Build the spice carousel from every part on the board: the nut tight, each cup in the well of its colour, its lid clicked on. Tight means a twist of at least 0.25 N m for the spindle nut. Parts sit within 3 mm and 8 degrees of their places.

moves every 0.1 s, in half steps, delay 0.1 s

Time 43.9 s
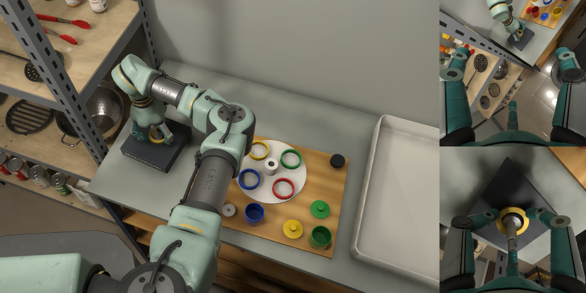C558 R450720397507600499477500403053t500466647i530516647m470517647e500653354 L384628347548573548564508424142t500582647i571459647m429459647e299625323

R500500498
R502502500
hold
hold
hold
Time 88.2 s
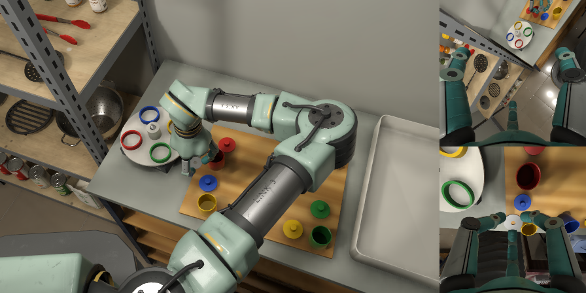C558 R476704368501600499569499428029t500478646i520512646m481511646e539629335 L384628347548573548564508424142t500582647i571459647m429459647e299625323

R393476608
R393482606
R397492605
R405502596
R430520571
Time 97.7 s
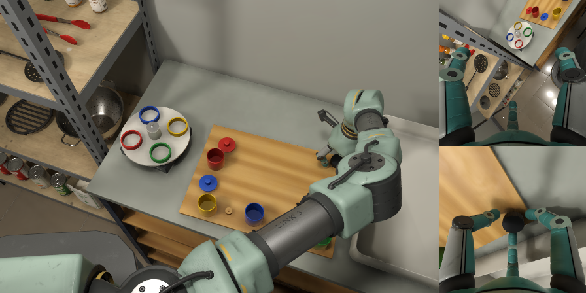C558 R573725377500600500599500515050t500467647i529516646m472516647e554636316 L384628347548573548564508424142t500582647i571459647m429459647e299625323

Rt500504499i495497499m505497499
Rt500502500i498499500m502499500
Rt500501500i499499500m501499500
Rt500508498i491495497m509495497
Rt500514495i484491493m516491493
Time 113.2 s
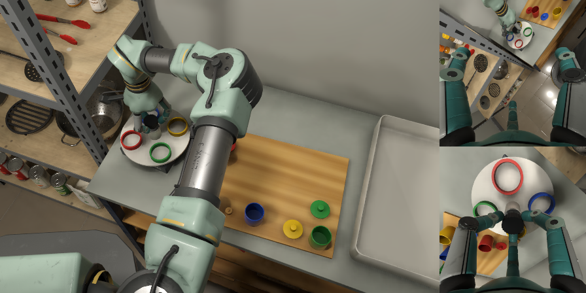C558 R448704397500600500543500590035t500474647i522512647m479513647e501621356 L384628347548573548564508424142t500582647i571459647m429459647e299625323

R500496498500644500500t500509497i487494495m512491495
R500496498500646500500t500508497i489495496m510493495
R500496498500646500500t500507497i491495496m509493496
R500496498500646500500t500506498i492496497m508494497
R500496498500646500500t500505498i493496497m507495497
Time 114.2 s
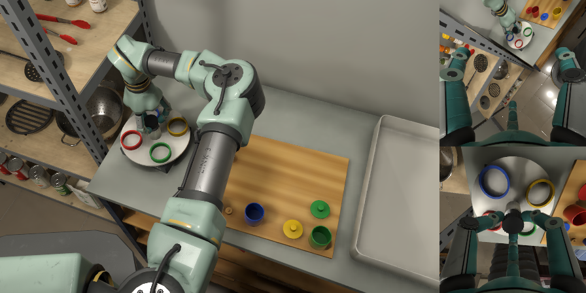C558 R447704397500600500566500425034t500475647i522512647m480513647e503628356 L384628347548573548564508424142t500582647i571459647m429459647e299625323

R501496496502646500500m506494497
R500496498500646500500t500507498i491496496m508493496
R500496498500644500500t500509497i489494495m511492495
R500496498500644500500i488494495
R500496498500646500500
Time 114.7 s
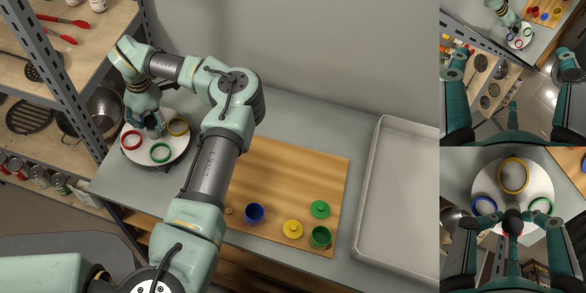C558 R448705397500600500473500404033t500475646i521512646m480513647e504632356 L384628347548573548564508424142t500582647i571459647m429459647e299625323

R501496496500646500500t500508497i489495496
R501496496500646500500m509493495
R501496496500646500500
R501496496500646500500t500507497i490496496m509493496
R501496496500646500500i491496496m509494496
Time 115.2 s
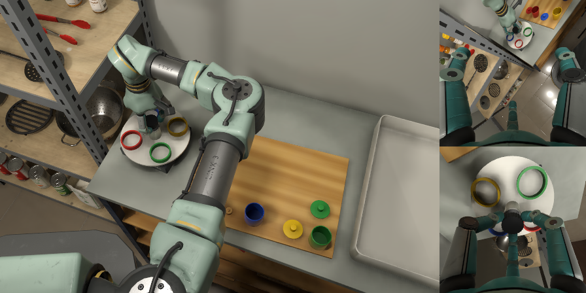C558 R447705397500600500404500470033t500475646i521512646m480512647e504637355 L384628347548573548564508424142t500582647i571459647m429459647e299625323

R501496496500644500500
R500496498500638500500t500508497i490495496m511493495
R500496498500600500500t500509497i489494496m512492495
R501494496500558500500t500510496i488494495m512492494
hold
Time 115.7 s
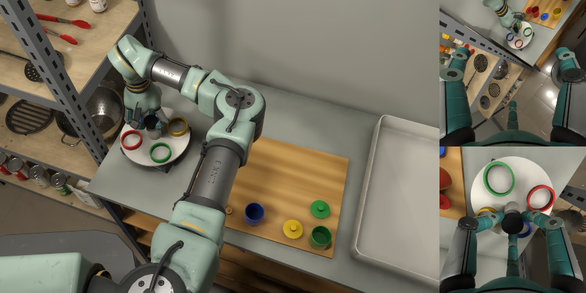C558 R448705397500600500420500560033t500475646i521512646m479512647e504643355 L384628347548573548564508424142t500582647i571459647m429459647e299625323

Rt500509497m512492495
Ri489494495
Rm511493495
R501496496500498500500t500507498i492496497m509494496
R501496496500488500500t500502499i497498499m503498499
R501496496500468500500t500499500i501500500m499500500
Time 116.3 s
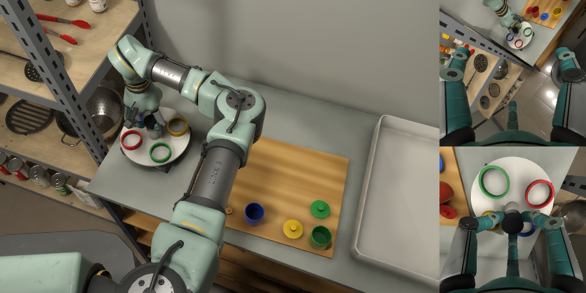C558 R448705397500600500426500567033t500475646i521512646m479512647e504643354 L384628347548573548564508424142t500582647i571459647m429459647e299625323

R500496498500430500500t500498500i502501500m498501500
R502496498500394500500t500497500i503501500m498502500
R502496498500366500500t500496500i503501500m498502500
R502496498500354500500t500498500
R502498498500350500500i502501500m498501500
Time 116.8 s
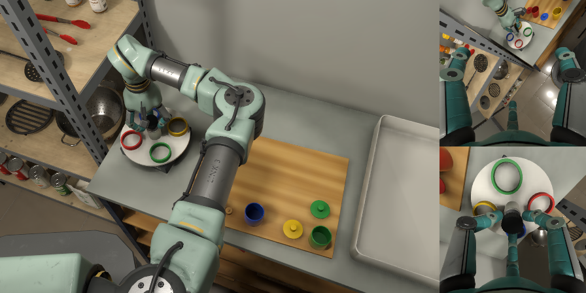C558 R447704397500600500403500524040t500471647i524514647m476514647e504640355 L384628347548573548564508424142t500582647i571459647m429459647e299625323

R502498498500348500500m499501499
R501498496500348500500
R501498496500348500500
R501498496500348500500
R502496498500348500500
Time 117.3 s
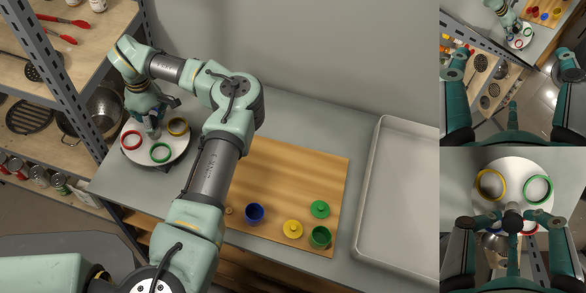C558 R448704397500600500429500429043t500471647i525515647m474515646e504634355 L384628347548573548564508424142t500582647i571459647m429459647e299625323

R502496498500348500500
R502496498500348500500
R500498498500348500500
R500498498500346500500
R501498496500346502500
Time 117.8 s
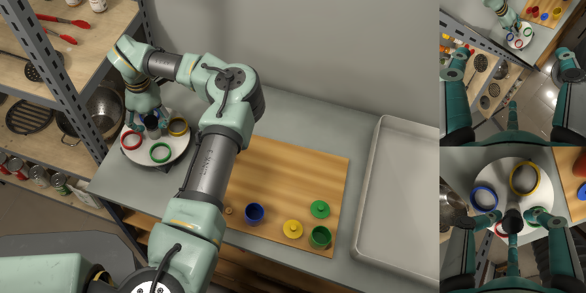C558 R448704397500600500525500403043t500471647i525515647m474515646e503629356 L384628347548573548564508424142t500582647i571459647m429459647e299625323

R503498496500348502500
R503496496500348500500
R502496498500348500500
R500496498500348500500
R502496498500348500500
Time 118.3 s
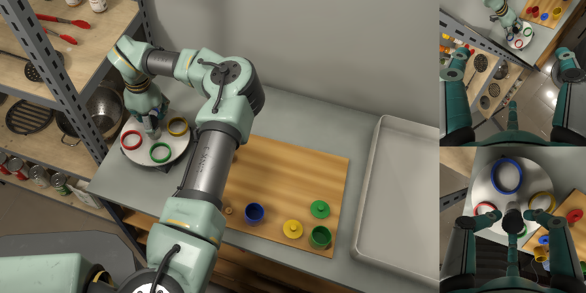C558 R448704397500600500596500474043t500471647i525515647m474515646e502625356 L384628347548573548564508424142t500582647i571459647m429459647e299625323

R501498496500348500500
R500498498500346500500
R500498498500346500500
R502498498500348500500
R503498496500348500500
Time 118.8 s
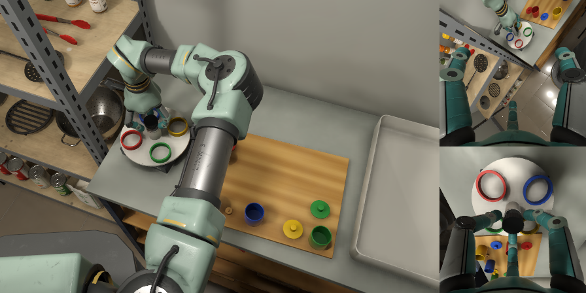C558 R447704397500600500571500570043t500471647i525515647m474515646e501622356 L384628347548573548564508424142t500582647i571459647m429459647e299625323

R503496496500352500500
R502494498500378500500
R500492498500410500500
R500494498500448500500
hold
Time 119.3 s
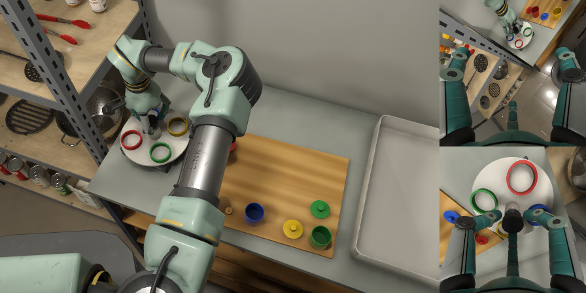C558 R448704397500600500488500599043t500471647i525515647m474515646e500620356 L384628347548573548564508424142t500582647i571459647m429459647e299625323

hold
hold
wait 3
R503498496
R505498497
hold
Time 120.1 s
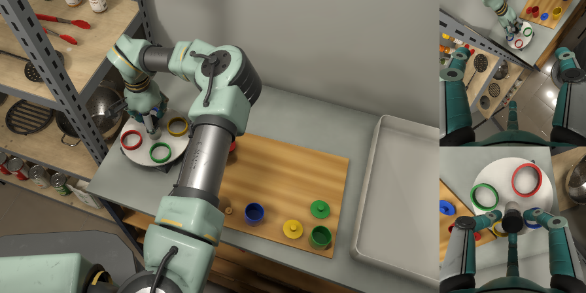C558 R447704397500600500477500597043t500471647i525515647m474515646e500619356 L384628347548573548564508424142t500582647i571459647m429459647e299625323

R505498497
hold
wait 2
R500498498t500504500i496498500m503498500
R500498500498504500500t500505500i495497500m504498500
R500498500498514500500t500505500m504498500
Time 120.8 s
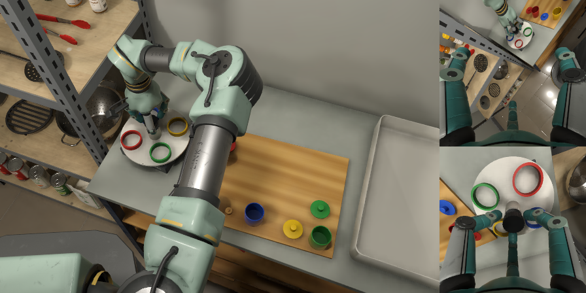C558 R448704397500600500477500597042t500471647i525514647m475515646e500619356 L384628347548573548564508424142t500582647i571459647m429459647e299625323

R500498498498530500500t500502499i497498498m502499499
R500498498500566500500t500506497i491495496m507496497
R502498498500600500500i491496496
R502498498500628500500t500507497i489496496m508494496
R502496498500640500500t500510496i486494494m512492495
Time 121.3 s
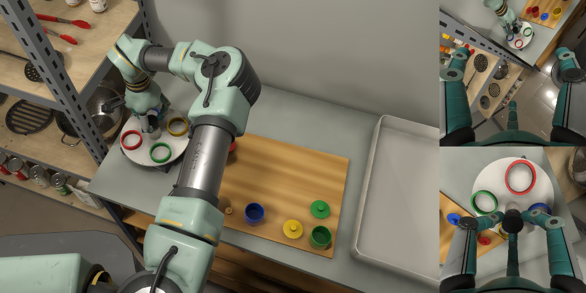C558 R448704397500600499506501600034t500475646i522511646m479513646e500620356 L383628347548573548564508424142t500582647i571459647m429459647e299625323

R502496498502644498500t500512496i484493493m513492494
R502496498502644498500
R503496496500644498500t500513495i483492492m514492493
R502496498500646500500t500514494i482491491m516490492
R502496498500646500500t500515493i480491490m517490491
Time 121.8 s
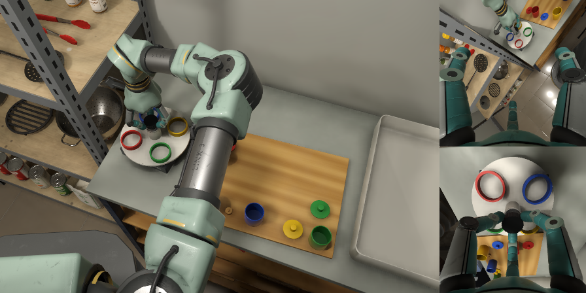C558 R448704397500600499585500552033t500476646i521511646m479512645e501622356 L383628347548573548564508424142t500582647i571459647m429459647e299625323

R503496496500646498500
R503496496500646498500t500514494
R503496496500646498500i481491491
R503496496500646498500e502524500
R503496496500644498500
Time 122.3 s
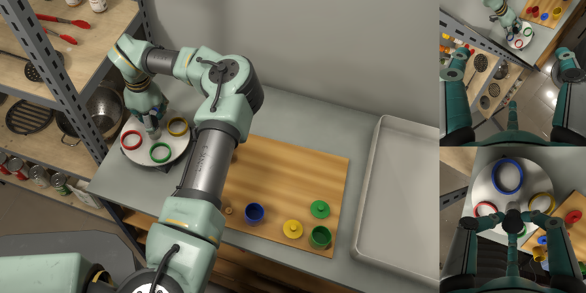C558 R448704397500600499590500456032t500476646i521512646m479512645e502625356 L383628347548573548564508424142t500582647i571459647m429459647e299625323

R503496496500644498500
R501496496500644500500
R501496496500646500500t500511495i484492492m514492493
R500496498500646498500t500513494i482491491m516491492
R500496498500646498500m517490491
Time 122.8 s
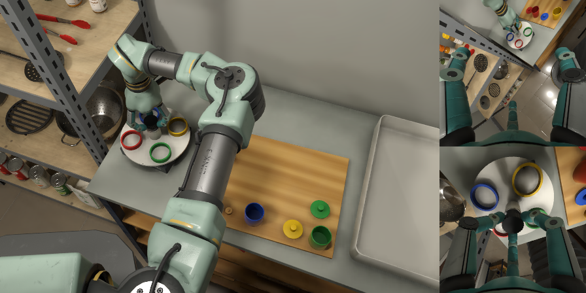C558 R448704397500600499513499401032t500476646i521512646m479512645e503629356 L383628347548573548564508424142t500582647i571459647m429459647e299625323

R500496498500646498500t500514494i481491490
R500496498500646498500t500514494i480490490m518489491
R501496496500644500500t500512495i483492492m515490493
R500494498500644500500t500509497i486494494m512492495
R500494498500644500500
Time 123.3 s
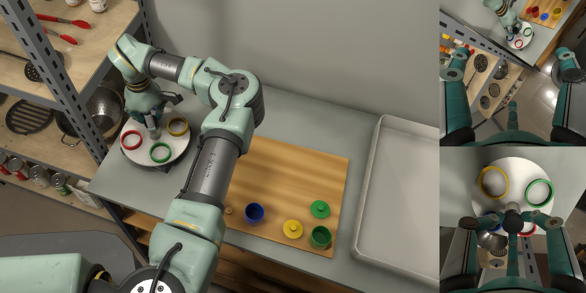C558 R448704397500600499424500435032t500476645i521512646m479512645e504634356 L384628347548573548564508424142t500582647i571459647m429459647e299625323

R500496498500646498500
R500496498500646498500m512493495
R502496498500646498500
R502496498500638498500t500509496i487495494m511494495
R502496498500602500500i488495495m510494496
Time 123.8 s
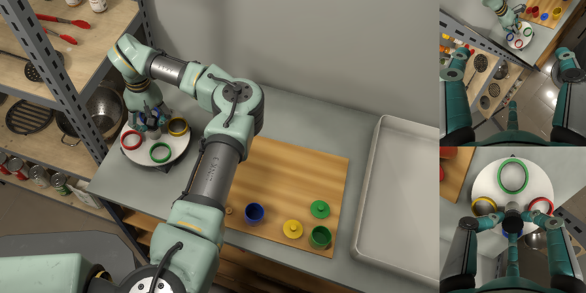C558 R448704397500600499404500528033t500476646i521512646m479512646e504639355 L384628347548573548564508424142t500582647i571459647m429459647e299625323

Rt500508497
Rt500509496i486494494m511493495
Rt500509497i487495495m510493496
hold
Rm510494495
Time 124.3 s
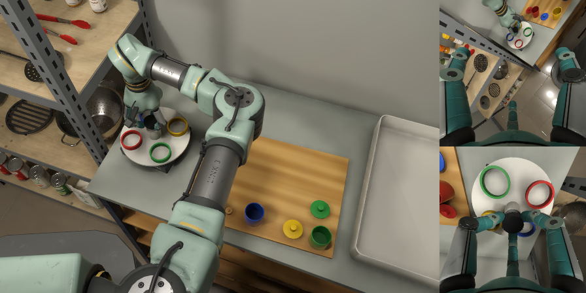C558 R448704397500600499426500567033t500476646i521512646m479512646e504641355 L384628347548573548564508424142t500582647i571459647m429459647e299625323

R500496498500498500500t500507497i490496496m508495496
R500496498500488500500t500502499i497499499m503498499
R500496498502470500500t500499500i501500500m499500500
R502496498502432500500t500498500i502501500m498501500
R503496496500398500500t500497500i503502500m498502500
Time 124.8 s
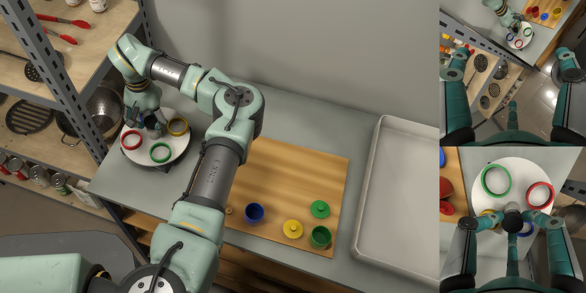C558 R448704397500600500420500560036t500474646i523513647m478512646e504641355 L384628347548573548564508424142t500582647i571459647m429459647e299625323

R503498496500372500500i502501500m498502500
R501498496500360500500m499501500
R500498498500356502500t500499500i501501500m499501500
R501498496500356502500t500499500m499501500
R500496498500356502500t500499500i501501500m499501501
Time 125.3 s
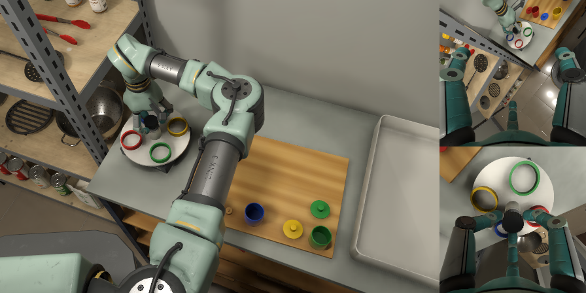C558 R448704397500600500403500477041t500471646i525514647m476514646e504636355 L384628347548573548564508424142t500582647i571459647m429459647e299625323

R501498496500356500500t500499500m499501501
R500496498500354500500
R503498496500354500500
R502496498500354500500
R503498496500356502500
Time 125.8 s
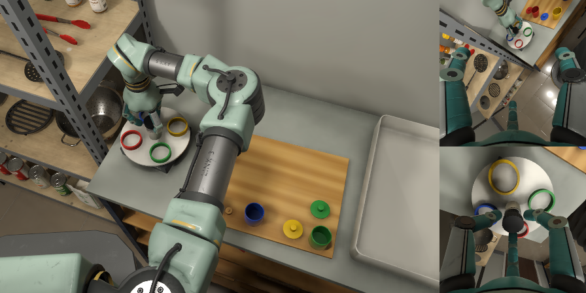C558 R448704397500600499466500406044t500470646i526515647m474515647e503631356 L384628347548573548564508424142t500582647i571459647m429459647e299625323

R500496498500356502500
R502496498500354502500
R503498496500354500500
R502496498500354500500
R501498496500356500500
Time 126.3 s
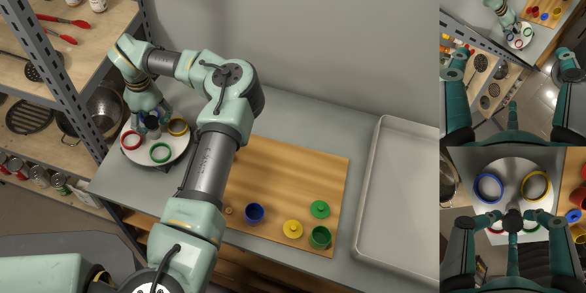C558 R448704397500600499561499420044t500470646i526515647m474515647e502627356 L384628347548573548564508424142t500582647i571459647m429459647e299625323

R500498498500356502500
R500498498500356502500
R502498498500354502500
R503496496500354502500
R503496496500354502500
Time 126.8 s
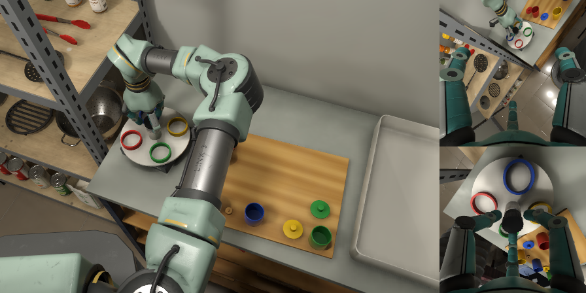C558 R448704397500600499600500507044t500470646i526515647m474515647e501624356 L384628347548573548564508424142t500582647i571459647m429459647e299625323

R500496498500354502500
R500498498500354500500
R500498498500356500500
R502498498500356500500
R503496496500356502500
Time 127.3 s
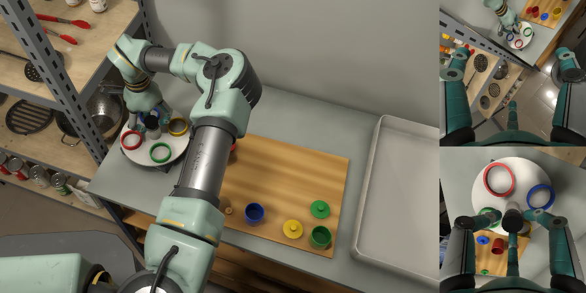C558 R448704397500600500548500588044t500470646i526515647m474515647e500621356 L384628347548573548564508424142t500582647i571459647m429459647e299625323

R503498496500362502500
R503498496500398502500
R503498496
R500498498500476500500
hold
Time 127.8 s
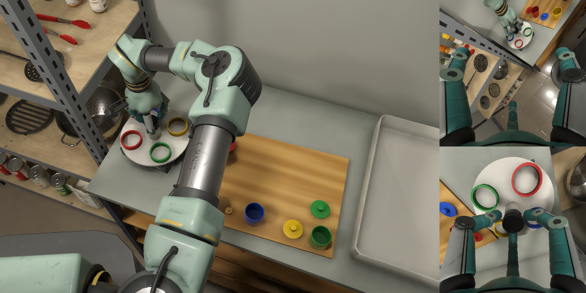C558 R448704397500600499478501598044t500470646i526515647m474515647e500620356 L384628347548573548564508424142t500582647i571459647m429459647e299625323

hold
hold
Rt500504500i496498500m504497500
R503498496502504500500
R503498496502514500500t500504500i496498500m504497500
R503498496502532500500t500502499i496498498m504497498
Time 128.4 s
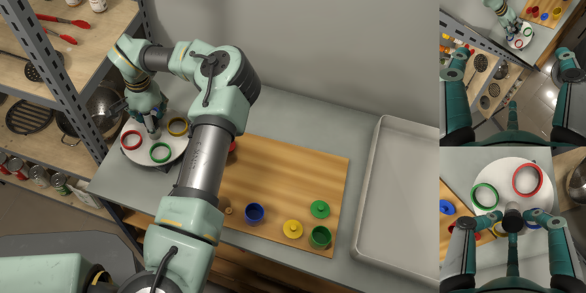C558 R448704397500600500477500597038t500473646i523514647m477513647e500620356 L384628347548573548564508424142t500582647i571459647m429459647e299625323

R503498496500566500500t500510496i487492494m514492494
R501498496500602500500t500517493i478488489m522487488
R500498498500628500500t500518493i477488488m522486488
R500496498500640500500t500516493m521487488
R500496498500644500500i479490490m520487489
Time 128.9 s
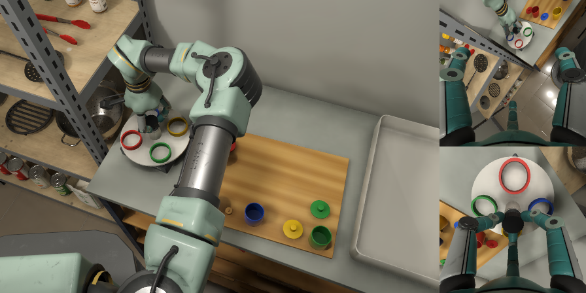C558 R448704397500600500524500597032t500476646i521511646m480512646e500620356 L384628347548573548564508424142t500582647i571459647m429459647e299625323

R500496498502644500500t500514494i480491490m519488490
R502496498502646500500t500513495i481491491m518489491
R502496498502646500500m517489491
R502496498500646500500i482492492
R500496498500646500500t500512495m517490492
